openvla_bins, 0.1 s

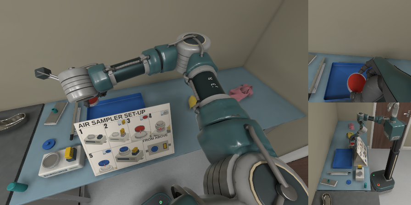R -260 -16 518, -38 56 73, 13 -75 64, 33, tips 15 14 124, 16 78 126, 6 45 63, -10 43 56, -22 42 51. Base. Camera 1534, 0 -65 -76

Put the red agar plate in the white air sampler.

111 137 120 128 123 123 46 128 128 128 128 128 128 128 128 128 128 128 128 128 128 128 128 128 128
